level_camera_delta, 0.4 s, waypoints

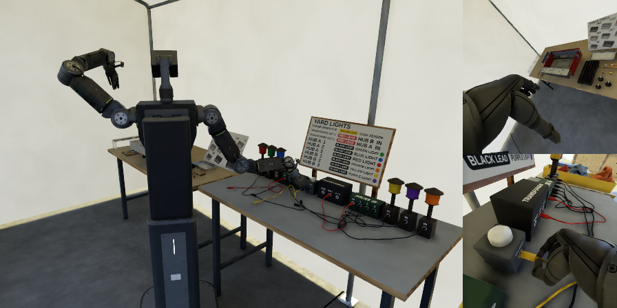R 435 706 1682, 32 87 37, 57 14 -81, 0, tips 14 31 90, 16 46 92, 6 38 53, -8 36 47, -18 35 43. L -678 135 1852, 0 100 0, 16 0 -99, 81, tips 13 10 103, 18 -89 104, 3 -90 105, -11 -90 102, -24 -88 86. Base. Camera 1570, 0 28 96, 100 0 0

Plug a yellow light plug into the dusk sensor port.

R501502502500500500501t502509495i502490495m500500500r500500500l500500500 L503500503500500500500 B500500501
